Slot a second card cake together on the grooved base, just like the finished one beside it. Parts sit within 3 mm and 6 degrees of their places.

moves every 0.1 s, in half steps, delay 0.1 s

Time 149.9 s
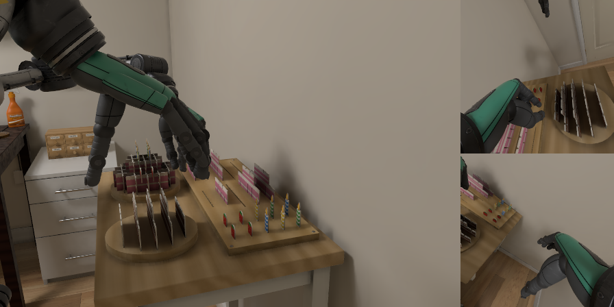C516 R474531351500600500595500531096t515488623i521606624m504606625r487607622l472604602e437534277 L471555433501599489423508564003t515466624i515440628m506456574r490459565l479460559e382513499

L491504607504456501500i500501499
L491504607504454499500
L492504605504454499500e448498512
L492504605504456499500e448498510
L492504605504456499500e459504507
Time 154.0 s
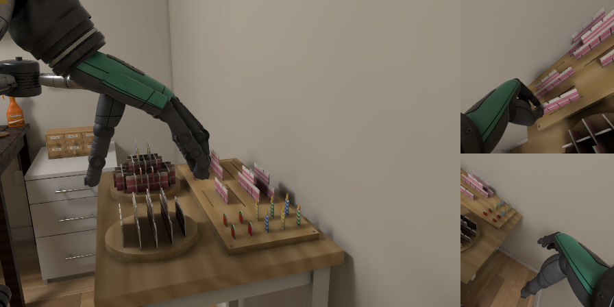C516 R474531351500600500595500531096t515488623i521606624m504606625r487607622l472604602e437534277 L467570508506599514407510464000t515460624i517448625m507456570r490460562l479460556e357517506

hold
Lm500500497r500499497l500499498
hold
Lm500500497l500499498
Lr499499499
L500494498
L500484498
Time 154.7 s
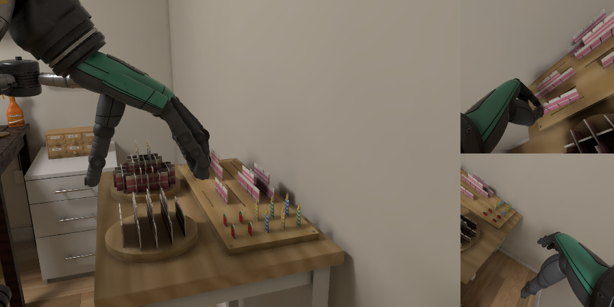C516 R474531351500600500595500531096t515488623i521606624m504606625r487607622l472604602e437534277 L467569508505599514407510463000t515460624i517448625m507456564r490459557l478459552e357517506

L500468500m500499499r500499499
L499454496500502500500
L499444471498512501500
L502444441496524501500
L506460413495536503500
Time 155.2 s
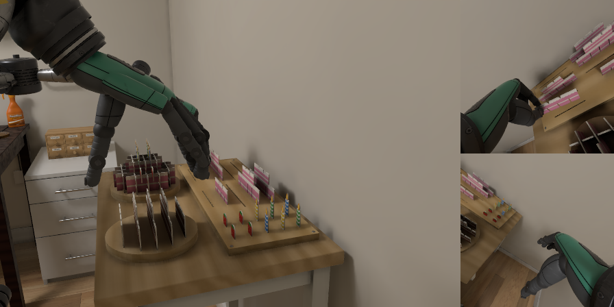C516 R474531351500600500595500531096t515488623i521606624m504606625r487607622l472604602e437534277 L467560505506599513406510467000t515460624i517448625m507455563r490458556l478459551e357516506

L508480397493544504500e517486498
L509490391493548504500
L508490389493548503500
L506492388491548502500
L506492386491548502500
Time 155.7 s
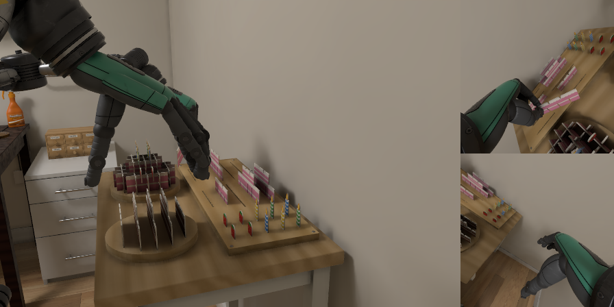C516 R474531351500600500595500531096t515488623i521606624m504606625r487607622l472604602e437534277 L469554479506600506400506504000t515460624i517448625m507455563r490458556l478459551e361513505

L506492386491548502500e541490491
L506490386493548504500e550488487
L506490386493548504500e558488483
L509492385491548504500
L510490387491548502500
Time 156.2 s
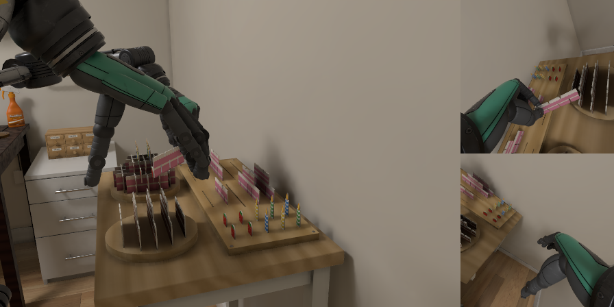C516 R474531351500600500595500531096t515488623i521606624m504606625r487607622l472604602e437534277 L470552449504600497411505546000t515460624i517448625m507455563r490458556l478459551e374511502

L510490389491548502500
L507492391491546502500
L507494393493544503500e572508457
L507500403493540503500e566504454
L505506417493534503500
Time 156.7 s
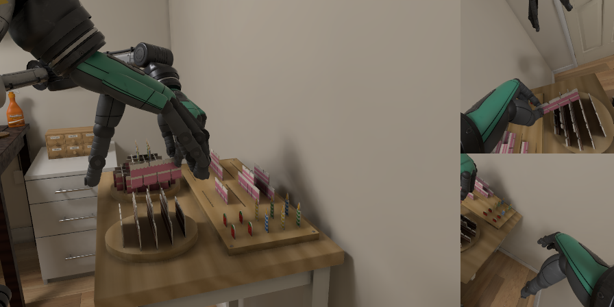C516 R474531351500600500595500531096t515488623i521606624m504606625r487607622l472604602e437534277 L472549419498599490438507578000t515460624i517448625m507455563r490458556l478459551e393512493

L503518445496524501500
L501526469498514500500
L501518488
L501506496498500500500
hold
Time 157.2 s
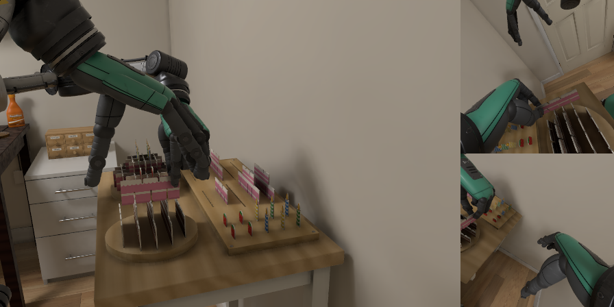C516 R474531351500600500595500531096t515488623i521606624m504606625r487607622l472604602e437534277 L473554406495599488455509589000t515460624i517448625m507455563r490458556l478459551e402515486

hold
L500506500499506498500
L500516500499512498500
L500524500498510500500
L500528500
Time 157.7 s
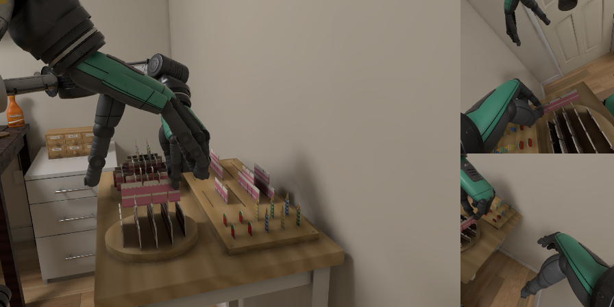C516 R474531351500600500595500531096t515488623i521606624m504606625r487607622l472604602e437534277 L473555405495599487458510590000t515460624i517448625m507455563r490458556l478459551e402517486

L500528500
L500530500
L500530500
L500528500e500504500
L500516500e500500500
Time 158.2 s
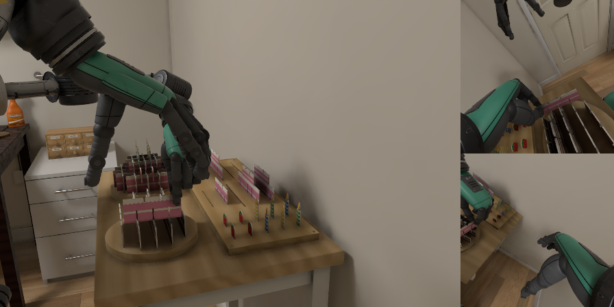C516 R474531351500600500595500531096t515488623i521606624m504606625r487607622l472604602e437534277 L473563405495599486460511591000t515460624i517448625m507455563r490458556l478459551e402521486

hold
hold
hold
L498506501500500498500
L496512501501500496500
L498516501
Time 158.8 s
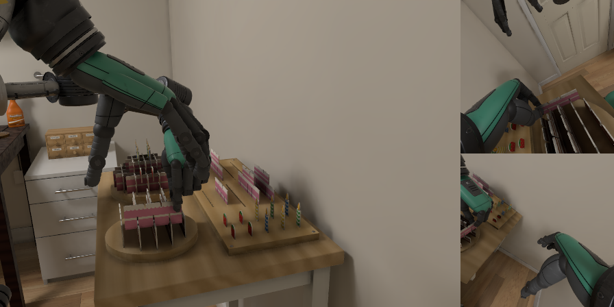C516 R474531351500600500595500531096t515488623i521606624m504606625r487607622l472604602e437534277 L473566405495599486460511591000t515460624i517448625m507455563r490458556l478459551e402521486

L500516500
L500516500
L498516500
L498516500
L498518500
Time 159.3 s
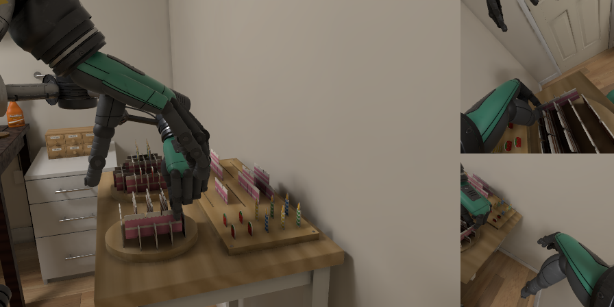C516 R474531351500600500595500531096t515488623i521606624m504606625r487607622l472604602e437534277 L473570406497599487460511591000t515459623i517450624m507455563r490458556l478459551e402523486

L498518500
L500518500r500499500
hold
L500504500
hold
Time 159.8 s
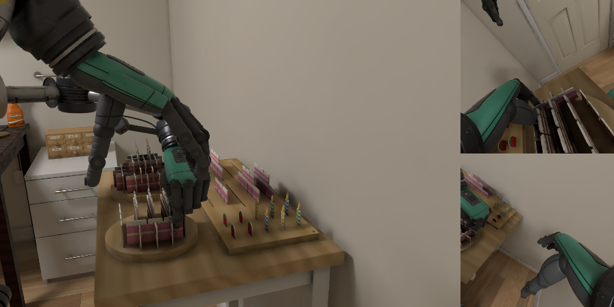C516 R474531351500600500595500531096t515488623i521606624m504606625r487607622l472604602e437534277 L473574406496599486460511591000t515458623i517451624m507455563r490457556l479459551e402525486

Li501506498
Lt501496499i501505499
Lt500498499i500502499
Lt500500499i500501499
Lt500500499i500500499
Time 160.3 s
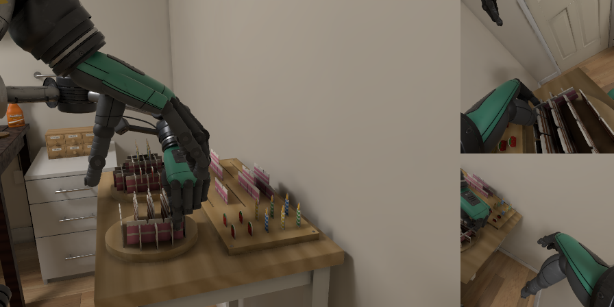C516 R474531351500600500595500531096t515488623i521606624m504606625r487607622l472604602e437534277 L473574406496599487460511591000t515459623i517449625m507455563r490457556l479459551e402525486

Lt501501500i500499499
Lt501501500i500499499
Lt501502500i500498500
Lt500502500i500498500
hold
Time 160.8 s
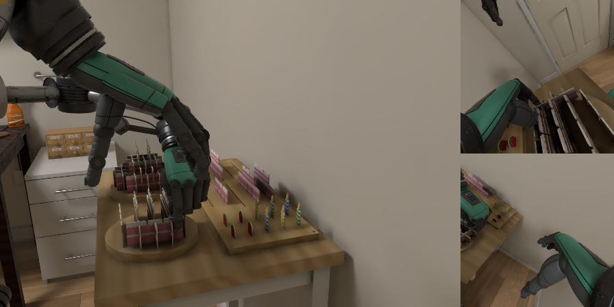C516 R474531351500600500595500531096t515488623i521606624m504606625r487607622l472604602e437534277 L473574406497599487460511591000t515462623i517446624m507455563r490457556l479459551e402525486

Li499497500m500500502r500501502l500501502
Lt500502501i499496501m500501506r500502506l500501503
Lt500503501i499496501m500501504r500501504
Lm500501506r500503504l500501505
Li500498500m499499504r500502504
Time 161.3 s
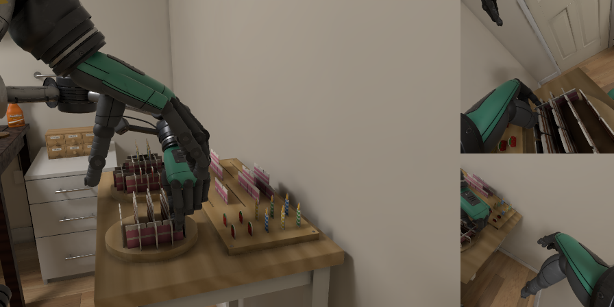C516 R474531351500600500595500531096t515488623i521606624m504606625r487607622l472604602e437534277 L473574406497599487460511591002t515465624i516441625m507456567r490458560l478460554e402525486

Ll501501504
Lm500500502l500500502
L498494500m500500502r500500502l500500501
L498486500l500500501
L500470500m500500501r500499501
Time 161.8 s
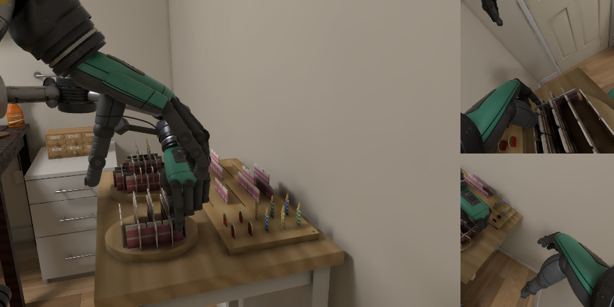C516 R474531351500600500595500531096t515488623i521606624m504606625r487607622l472604602e437534277 L473574406496599487460511591004t515466624i516439625m506456572r490461565l478461559e402525486

L501454502502496500500m500501501e499472504
L506440520502484500500e487460513
L508438543502470500500m500501501
L513454565502456499500
L515480577502446499500
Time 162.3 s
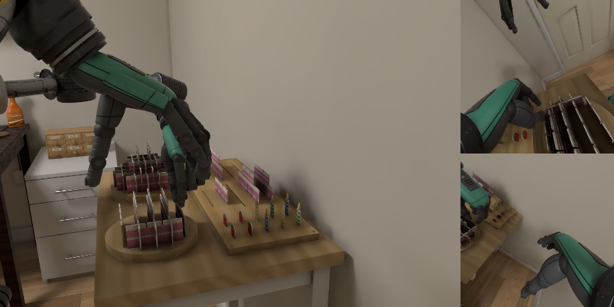C516 R475531351500600500595500531096t515488623i521606624m504606625r487607622l472604602e437534277 L474562410498599487450510586003t515466624i516439625m506456574r490460566l478461560e399518489

L517494582502442500500
L519496583504442501500e457472525
L521496583504442499500e462474520
L520496581504442499500e468476515
L520498581504440499500
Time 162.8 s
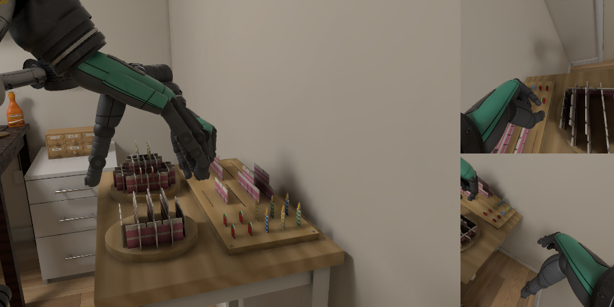C516 R474531351500600500595500531096t515488623i521606624m504606625r487607622l472604602e437534277 L479559431504599491414508550003t515466624i516439625m506457574r490460566l478461560e387511497

L520494581504440499500
L519496583504442499500
L520498581504442501500
L519500583504440501500
L518506580506442499500e507494496
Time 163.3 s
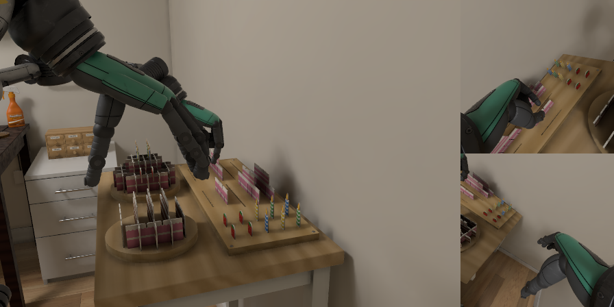C516 R474531351500600500595500531096t515488623i521606624m504606625r487607622l472604602e437534277 L485558453508600497400508500003t515466624i516439625m506457574r490460566l478461560e383509498

L517530568506452499500e514500493
L513556550504464501500e516510493
L508570529502478500500
L504568509
L500556500
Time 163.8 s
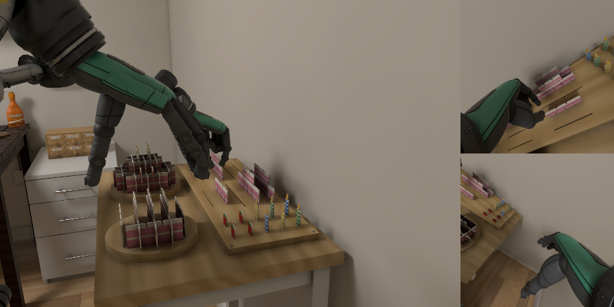C516 R474531351500600500595500531096t515488623i521606624m504606625r487607622l472604602e437534277 L488568469508600502408509462003t515466624i516439625m506457574r490460566l478461560e385510497

L500538498
L499518498
L498506500
hold
hold
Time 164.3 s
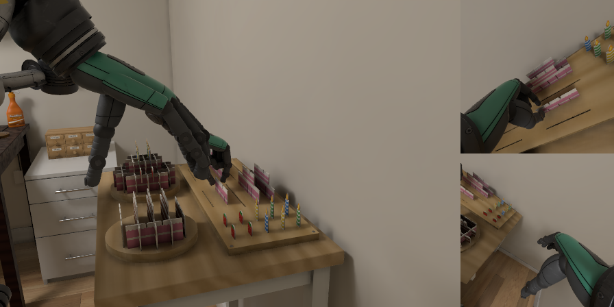C516 R474531351500600500595500531096t515488623i521606624m504606625r487607622l472604602e437534277 L489577469508600503408509462003t515466624i516439625m506457574r490460566l478461560e387514497

Lt500498500i500501500
Lt500496500i500503500
Lt500496500i500503500
Lt500496500i500504500
Lt500496500i500504500
Lt500501500i501504500
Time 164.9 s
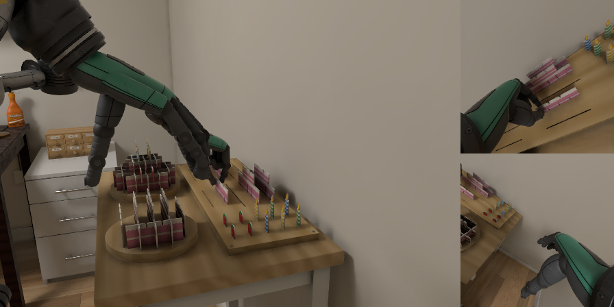C516 R474531351500600500595500531096t515488623i521606624m504606625r487607622l472604602e437534277 L488577469508600503408509462000t515463625i516443625m506457574r490460566l478461560e387514497

Li501504500
Li501504500
L500498500t500496499i500501499
L500492500t501491498i501505498m500500497r500500498l501500498
L500484500t501490498r500500497
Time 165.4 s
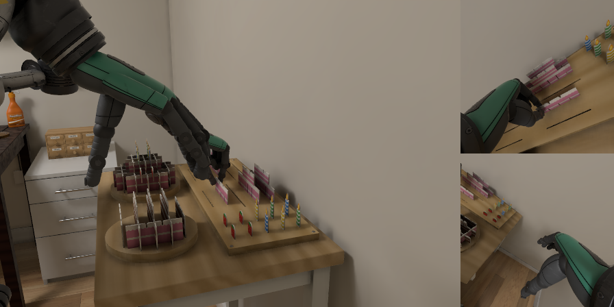C516 R474531351500600500595500531096t515488623i521606624m504606625r487607622l472604602e437534277 L488577469508600503408509462000t515463624i517448625m506457574r490460566l478461560e387514497

L500468500t500492498i500505498m500500497r500500497l501500497
L498452500500502500500t500493498i500505498m500500497r500500497
L493432488500514500500t500494498m500500497r500500497l500500498e482472506
L483424475498530501500i501506498m500500497r500500497l500500498e478470507
L476434463498544501500m500500497r500500497l500500498e471482512
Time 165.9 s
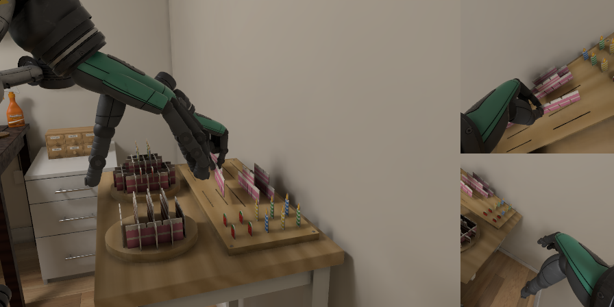C516 R474531351500600500595500531096t515488623i521606624m504606625r487607622l472604602e437534277 L488565467509600502406509468000t515460624i517447625m506457569r490460561l479461556e385511498

L471452456496554501500e468492513
L468470451495558503500m500500497r500499498l500499498
L468476451495558503500
L467484449495560503500
L469486449493560503500m500499499r499498499l500499499
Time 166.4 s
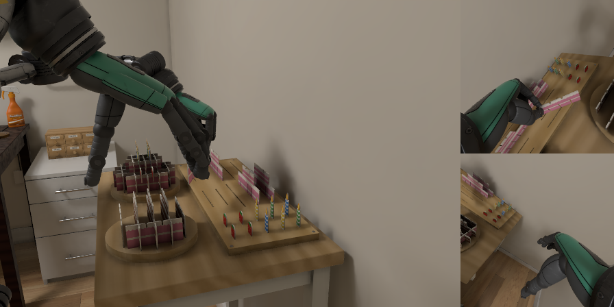C516 R474531351500600500595500531096t515488623i521606624m504606625r487607622l472604602e437534277 L480555455506600496402507517000t515460624i517448625m506456565r490459558l479460553e378508501

L469486449493560503500
L468488451494558501500
L469486449496558501500e511508496
L469486447495560503500e520506492
L469488447495560503500e529508488
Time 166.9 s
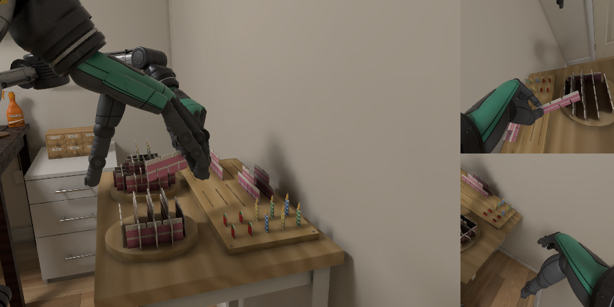C516 R474531351500600500595500531096t515488623i521606624m504606625r487607622l472604602e437534277 L471551442501599490424507564000t515460624i517448625m506455564r490457557l478459552e378511501

L470498452495556503500e529514488
L478510464495544503500
L485522476495528503500
L493518488498514501500
hold
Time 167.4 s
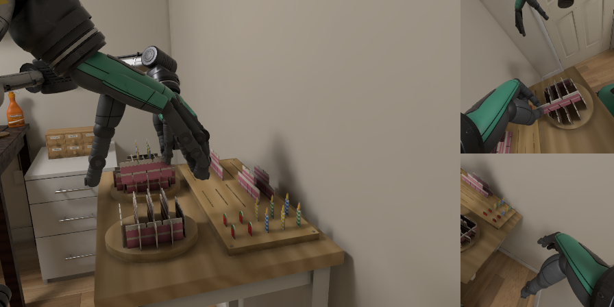C516 R474531351500600500595500531096t515488623i521606624m504606625r487607622l472604602e437534277 L465553432495599487454509588000t515460624i517448625m506455564r490457557l478459552e384514498

L500500500
hold
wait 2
L500510502501504502500
L500520502501508504500
L500526502499506504500
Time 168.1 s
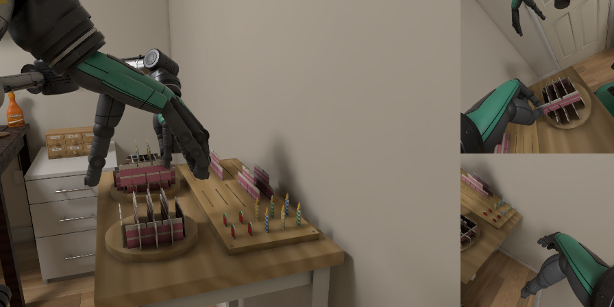C516 R474531351500600500595500531096t515488623i521606624m504606625r487607622l472604602e437534277 L465554432493599488456508589000t515460624i517448625m506455564r490457557l478459552e385515498

L500528502500502502500
L500528502
L500530500
L500528500
L500526500e498504501
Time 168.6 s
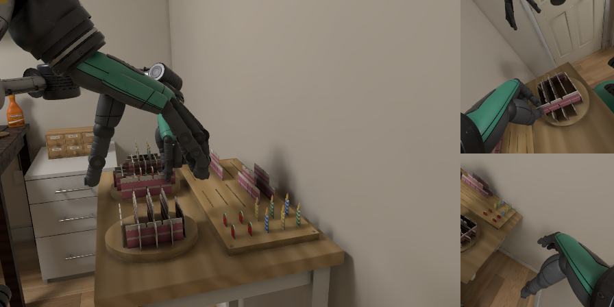C516 R474531351500600500595500531096t515488623i521606624m504606625r487607622l472604602e437534277 L465562433492599488458508590000t515460624i517448625m506455564r490457557l478459552e386519498

L500516500
L500506500
hold
hold
L498504500
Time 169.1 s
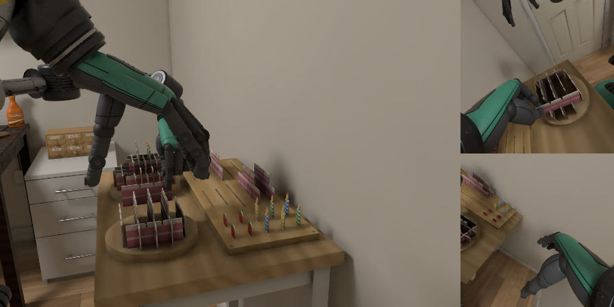C516 R474531351500600500595500531096t515488623i521606624m504606625r487607622l472604602e437534277 L465565433492599488458508590000t515460624i517448625m506455564r490457557l478459552e386519498

L498510500
L498516500
L498516500
L500516500
L500516500
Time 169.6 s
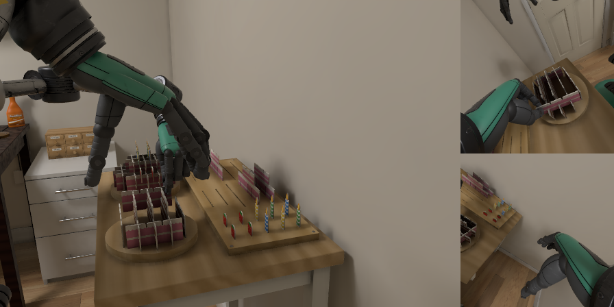C516 R474531351500600500595500531096t515488623i521606624m504606625r487607622l472604602e437534277 L465568432492599487458508590000t515460624i517448625m506455564r490457557l478459552e386521498

L499518498
L499518498
L498516500
L498516500
hold
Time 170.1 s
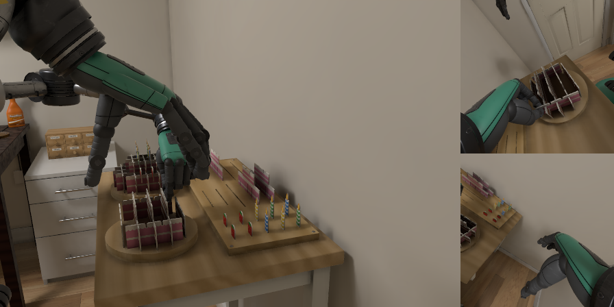C516 R474531351500600500595500531096t515488623i521606624m504606625r487607622l472604602e437534277 L465573432492599488458508590000t515460624i517448625m506455564r490457557l478459552e386522498

hold
Lt501495499
Lt501495498
Lt501496499i501503499
Lt500498499i500502499
L500502500t500500499i500501500
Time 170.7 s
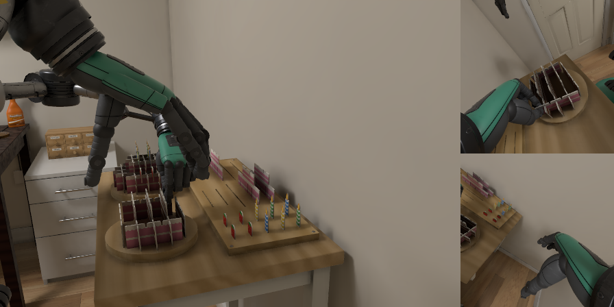C516 R474531351500600500595500531096t515488623i521606624m504606625r487607622l472604602e437534277 L465574432492599488458508590000t515460624i517448625m506455564r490457557l478459552e386523498

Lt500501500i500500499
Lt500502500i500498500
Lt501502500i500498499
Lt500504500i499495500m500500502r500501501l500501501
Lt501505500i499494500m500502504r500502504
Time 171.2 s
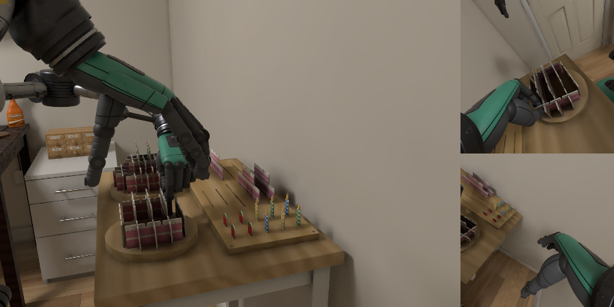C516 R474531351500600500595500531096t515488623i521606624m504606625r487607622l472604602e437534277 L465574432492599488458508590000t514462624i517446625m506455564r490457557l478459552e386523498

Li499495501m500502505r500500504l500502505
Lm500500502r500501503
L500496500i500498501m500500502r500500502
L500478500m500500502r500500502l501499503
L500458502502498500500m500500502r500500502l501500502
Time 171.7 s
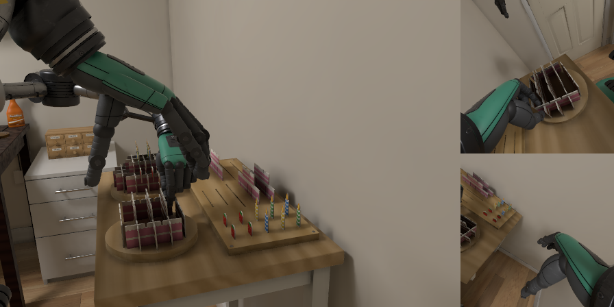C516 R474531351500600500595500531096t515488623i521606624m504606625r487607622l472604602e437534277 L465574432492599488458508590004t515467624i516440625m506457569r490459562l478461557e386523498

L504442519502488499500m500500502r500500502e488470507
L510436544502476499500m500500502r500500502l500500501e474466512
L517452568502460499500m500500502l500500501e461474517
L523474586502450499500m500500502r500501501
L523492594504444499500r500501501
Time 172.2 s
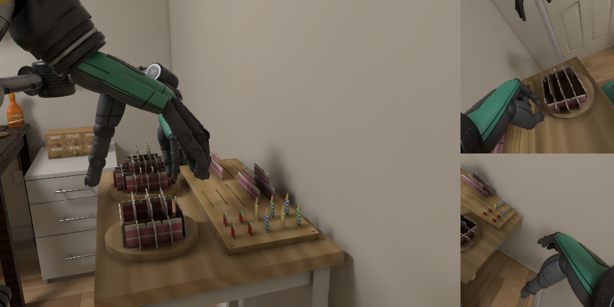C516 R474531351500600500595500531096t515488623i521606624m504606625r487607622l472604602e437534277 L467561440495599488443507582004t515467624i516439626m507457572r490459565l479461559e381517500

L524492596505444497500m500499501
L524492596505444497500
L525494594507444497500
L525494592507444497500e478486505
L525494592505444497500e485484503
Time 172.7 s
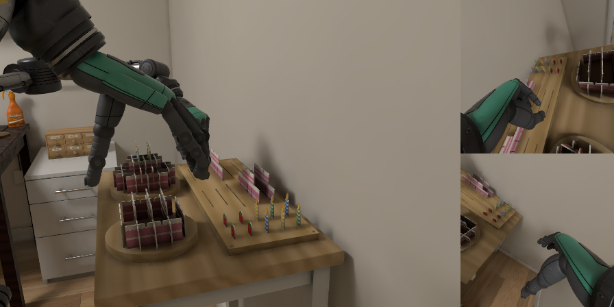C516 R474531351500600500595500531096t515488623i521606624m504606625r487607622l472604602e437534277 L474559466502600491410506544004t515467624i516439626m507456574r490460566l479461560e371515504

L525494594505442497500
L525492594507442497500
L525494594507444497500
L527496593507446497500
L525512586507448497500
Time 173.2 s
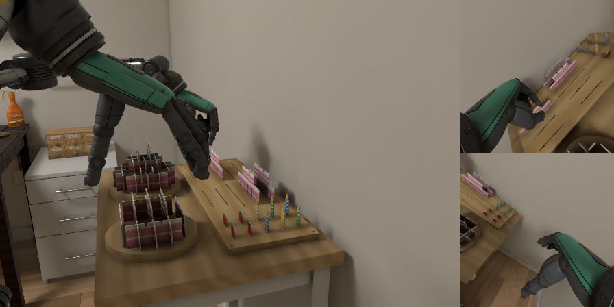C516 R474531351500600500595500531096t515488623i521606624m504606625r487607622l472604602e437534277 L480557491507600497400507494004t515467624i516439626m507456574r490460566l479461560e369512504

L521530575504454499500
L514548546504470499500e515504495
L506556518
L501548502
L500534498
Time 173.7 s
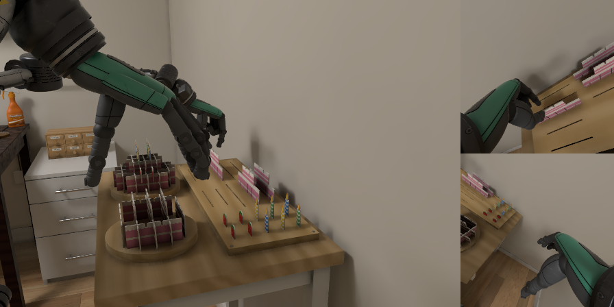C516 R474531351500600500595500531096t515488623i521606624m504606625r487607622l472604602e437534277 L485566507508600503408508462004t515467624i516439626m507456574r490460566l479461560e373513503

L499518498500500500500
hold
hold
hold
Lt499497501i500505500
hold
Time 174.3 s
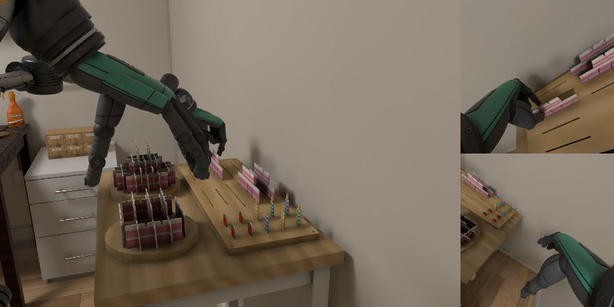C516 R474531351500600500595500531096t515488623i521606624m504606625r487607622l472604602e437534277 L485571507508600503408509462004t515467624i516439626m507456574r490460566l479461560e374515503

Lt500496500i501506500
Lt500494500i501506500
Li500505500
Lt500495500i500504499
L500496500t501497499i501505499
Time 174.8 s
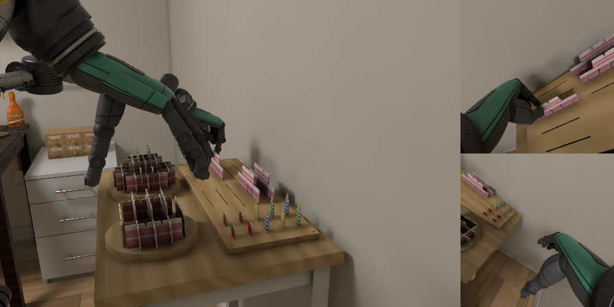C516 R474531351500600500595500531096t515488623i521606624m504606625r487607622l472604602e437534277 L485571507508600503408509462000t515461625i516447626m507456574r490460566l479461560e374515503

L500488500t501493497i502509497m500500498r500500498l500500498
L500476500t501493497m500500497r500500497l501500497
L500460500t501490497m500500497
L496442489500504500500m500500497r500500497l501499497
L494424472500512500500m500500497r500500497
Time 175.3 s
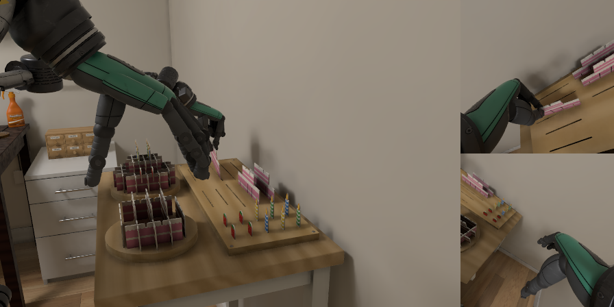C516 R474531351500600500595500531096t515488623i521606624m504606625r487607622l472604602e437534277 L485565506508600503408509462000t515463625i518451625m507456571r490460563l479461557e373514503

L488426446498524501500m500500497l500500498e485474501
L483444418498538501500m500500497r500499497l500500498
L477466398498546501500
L476482392496548501500i500504499m500500497l500499498
L475488389496550501500
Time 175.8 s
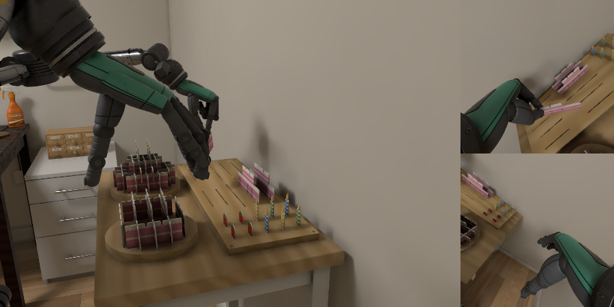C516 R474531351500600500595500531096t515488623i521606624m504606625r487607622l472604602e437534277 L481550487508600499401508491000t514462625i518451625m507456566r490459559l479460554e370510503

L475490389495550503500t503489497r500499499l500499499
L475488389495550503500e511494496
L475486387496550501500e518494494
L477486388496550501500i501507498e525492491
L477486390495550503500
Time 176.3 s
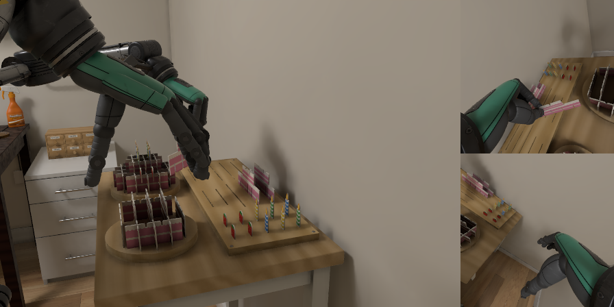C516 R474531351500600500595500531096t515488623i521606624m504606625r487607622l472604602e437534277 L474547457505600494407507535000t515461625i517449626m507456564r490458558l478459552e372509503

L477486390495550503500
L477488390496550501500
L476490392496550501500
L476488392496548501500e554498474
L479492398495544503500e554496470
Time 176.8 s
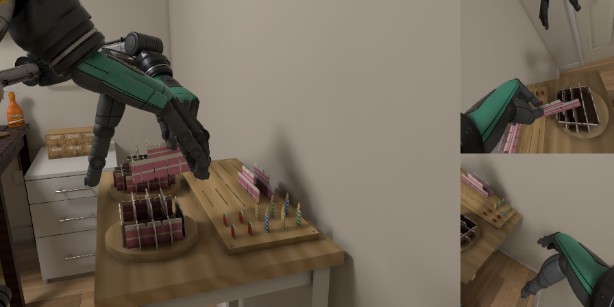C516 R474531351500600500595500531096t515488623i521606624m504606625r487607622l472604602e437534277 L468544429500599490432507573000t515461625i517448626m507456564r490458558l478459552e382509499

L480496409496540501500e550500471
L486508431496530501500
L491522459498520501500
L496522481
L497514493
